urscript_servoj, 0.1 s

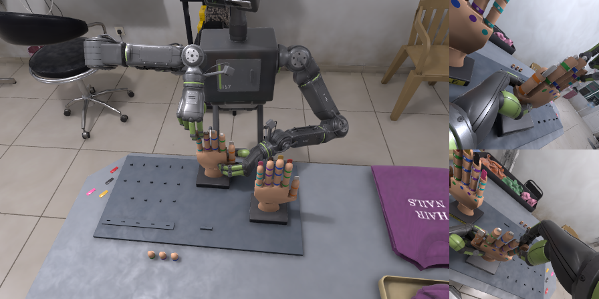R joints 128 42 -95 129 -97 89 -90, 401 -126 237, 8 -2 -100, 99 -8 8, 7, tips 15 36 124, 24 55 125, 6 61 126, -10 42 57, -22 41 51. L joints 28 34 -49 123 37 -26 93, 410 -58 103, -9 -99 -15, -100 9 -1, 22, tips 15 -29 124, 24 -66 125, 7 -66 125, -11 -43 56, -22 -41 51. Torso joints 329. Base. Camera 1028 -11 871, -66 -4 -75, -2 100 -4
servoj([2.2340, 0.7402, -1.6622, 2.2466, -1.6913, 1.5613, -1.5789]) # right
rq_move(236) # right
set_thumb([0.015, 0.036, 0.124]) # right
set_index([0.024, 0.055, 0.125]) # right
set_middle([0.006, 0.061, 0.126]) # right
set_ring([-0.010, 0.042, 0.057]) # right
set_little([-0.022, 0.041, 0.051]) # right
servoj([0.4817, 0.6018, -0.8623, 2.1394, 0.6466, -0.4474, 1.6165]) # left
rq_move(197) # left
set_thumb([0.015, -0.029, 0.124]) # left
set_index([0.024, -0.066, 0.125]) # left
set_middle([0.007, -0.066, 0.125]) # left
set_ring([-0.011, -0.043, 0.056]) # left
set_little([-0.022, -0.041, 0.051]) # left
set_torso([0.329])
set_base([0.000, 0.000, 0.0000])

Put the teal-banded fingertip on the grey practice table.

servoj([2.2456, 0.7394, -1.6500, 2.2338, -1.6765, 1.5685, -1.5907]) # right
rq_move(255) # right
set_thumb([0.014, 0.043, 0.122]) # right
set_index([0.024, 0.053, 0.125]) # right
set_middle([0.006, 0.054, 0.123]) # right
set_ring([-0.010, 0.043, 0.056]) # right
set_little([-0.021, 0.041, 0.051]) # right
servoj([0.4776, 0.6020, -0.8648, 2.1380, 0.6438, -0.4481, 1.6143]) # left
rq_move(237) # left
set_thumb([0.016, -0.057, 0.113]) # left
set_index([0.021, -0.048, 0.119]) # left
set_middle([0.006, -0.050, 0.118]) # left
set_base([0.000, 0.000, 0.0001])
